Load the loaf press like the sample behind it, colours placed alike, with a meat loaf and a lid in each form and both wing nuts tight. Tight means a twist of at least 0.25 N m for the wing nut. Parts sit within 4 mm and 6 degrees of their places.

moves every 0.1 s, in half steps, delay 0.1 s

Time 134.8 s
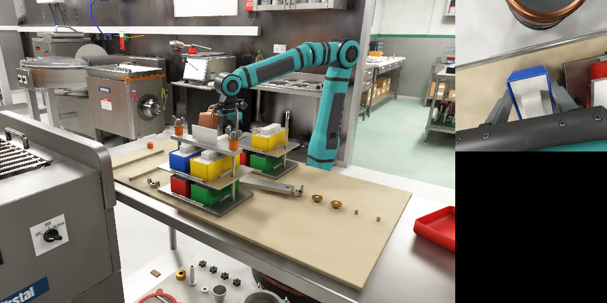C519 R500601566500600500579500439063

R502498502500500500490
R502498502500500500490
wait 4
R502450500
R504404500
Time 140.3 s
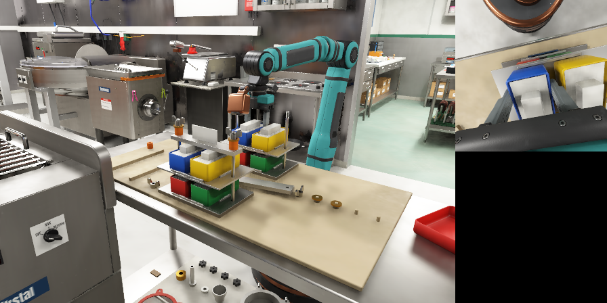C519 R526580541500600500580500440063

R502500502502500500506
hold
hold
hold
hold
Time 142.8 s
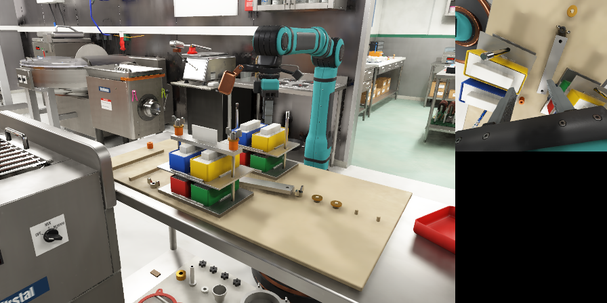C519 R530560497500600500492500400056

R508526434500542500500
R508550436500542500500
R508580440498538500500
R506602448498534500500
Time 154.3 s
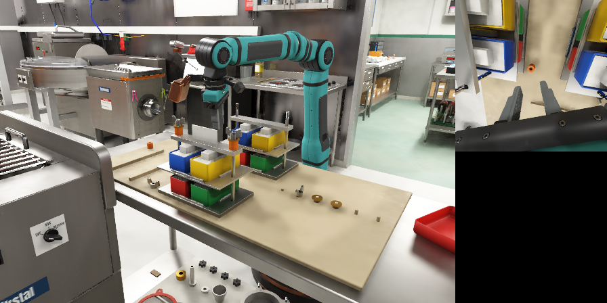C519 R491573514506598518470519406033

R511602522
R509604520
R509596520
R508564514
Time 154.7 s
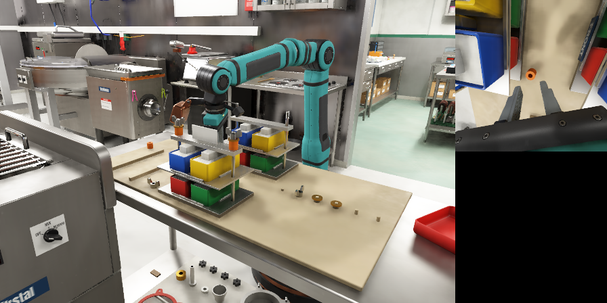C519 R492590517506598518470519406033

hold
hold
hold
hold
R502498502
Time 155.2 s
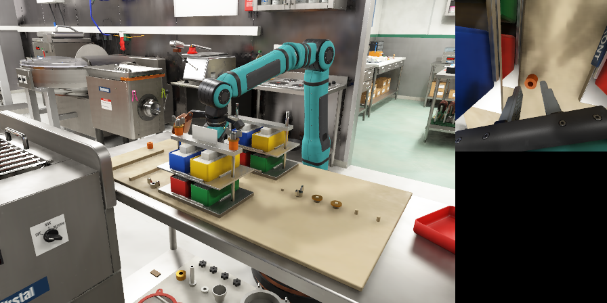C519 R493598519506598518470519406033

R502504502
R504516504
R504528506
R506534508
R506528506
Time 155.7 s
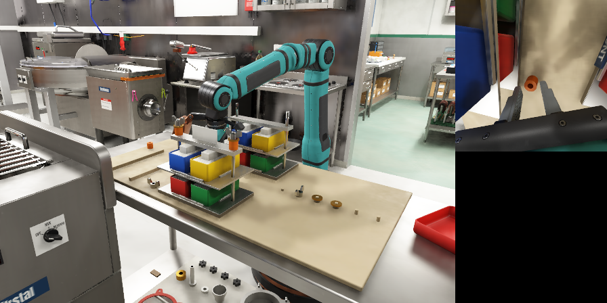C519 R493602519506598518470519406033

hold
R502502502
R502498502
R502498502500500500467
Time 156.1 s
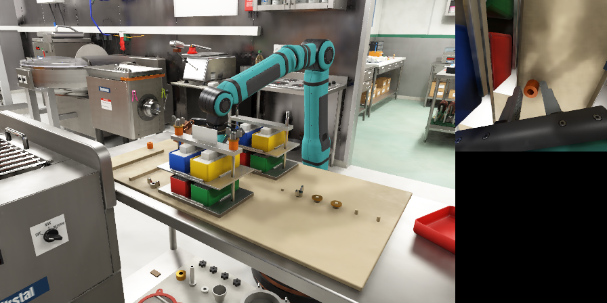C519 R494605520506598518470519406033

hold
hold
hold
hold
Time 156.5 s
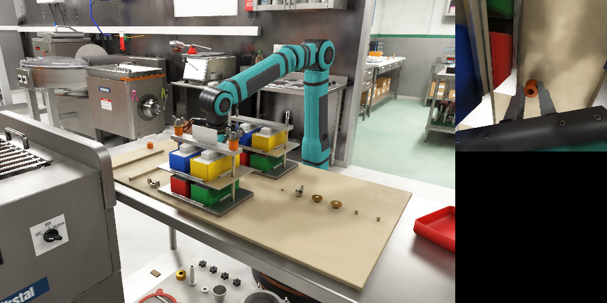C519 R494605520506598518470519406023

hold
R500456494
R496414486
R497382480
R497378478
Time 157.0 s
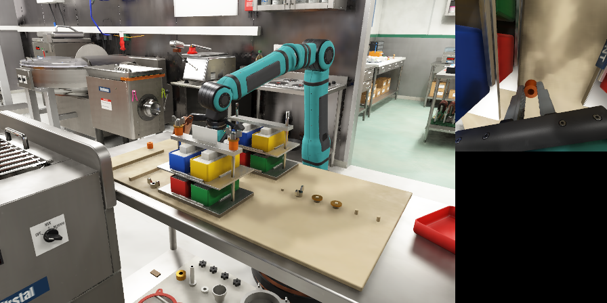C519 R493598519506598518470519406022

R497376478
R499378482
R504384504
R513394530498500500500
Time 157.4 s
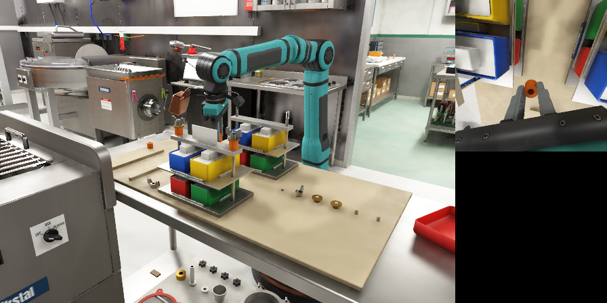C519 R492574514506598518470519406022

R518402553496500502500
R524408565494500502500
R528414571494500502500
R532420575
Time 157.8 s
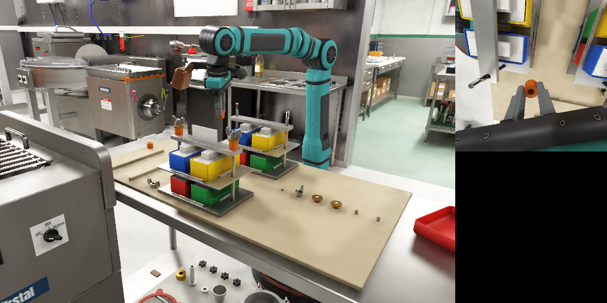C519 R495556524505599515470516406022

R533432581496500500500
R535450583496500500500
R534492577
R530530565
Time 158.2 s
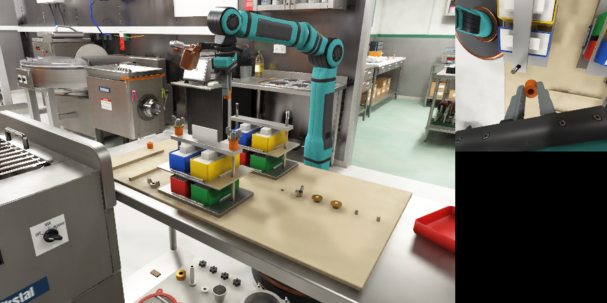C519 R501545538505599512470512405022

R519538539
R509518518500500502500
hold
hold
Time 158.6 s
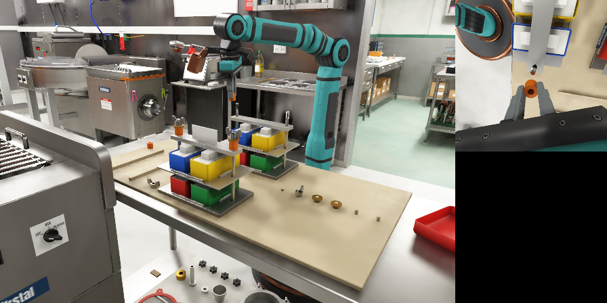C519 R504550545504599512470512405022

R502498502
R504498500498500500500
R520500489490500502500
R535502479484500503500
